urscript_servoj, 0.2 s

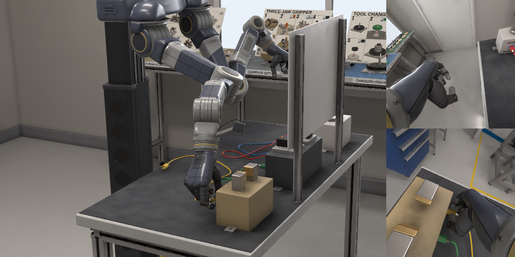R joints 21 68 78 58 -66 -62 33, 439 -663 887, 29 17 -94, -24 -94 -24, 1, tips 12 35 105, 18 57 108, 6 45 63, -10 44 55, -22 42 51. L joints -25 43 70 128 -12 -115 -34, 399 305 1003, 8 -25 -97, -95 -31 0, 10, tips 17 -29 107, 18 -65 108, 6 -43 74, -10 -40 66, -21 -39 59. Torso joints 605. Base. Camera 909 -2070 1519, -34 90 -28, 94 34 -3
servoj([0.3617, 1.1856, 1.3699, 1.0202, -1.1534, -1.0766, 0.5815]) # right
rq_move(254) # right
set_thumb([0.012, 0.035, 0.105]) # right
set_index([0.018, 0.057, 0.108]) # right
set_middle([0.006, 0.045, 0.063]) # right
set_ring([-0.010, 0.044, 0.055]) # right
set_little([-0.022, 0.042, 0.051]) # right
servoj([-0.4379, 0.7505, 1.2249, 2.2277, -0.2069, -2.0015, -0.5908]) # left
rq_move(228) # left
set_thumb([0.017, -0.029, 0.107]) # left
set_index([0.018, -0.065, 0.108]) # left
set_middle([0.006, -0.043, 0.074]) # left
set_ring([-0.010, -0.040, 0.066]) # left
set_little([-0.021, -0.039, 0.059]) # left
set_torso([0.605])
set_base([0.000, 0.000, 0.0000])

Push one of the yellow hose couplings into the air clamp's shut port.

servoj([0.3696, 1.1917, 1.3577, 0.9775, -1.1627, -1.0684, 0.6122]) # right
rq_move(255) # right
set_thumb([0.020, 0.052, 0.096]) # right
set_index([0.022, 0.041, 0.097]) # right
set_ring([-0.010, 0.043, 0.055]) # right
set_little([-0.021, 0.042, 0.051]) # right
servoj([-0.4420, 0.7505, 1.2228, 2.2229, -0.2102, -1.9959, -0.5868]) # left
set_thumb([0.018, -0.029, 0.107]) # left
set_middle([0.006, -0.044, 0.074]) # left
set_ring([-0.010, -0.040, 0.065]) # left
set_little([-0.021, -0.040, 0.059]) # left
set_base([0.000, 0.000, 0.0003])
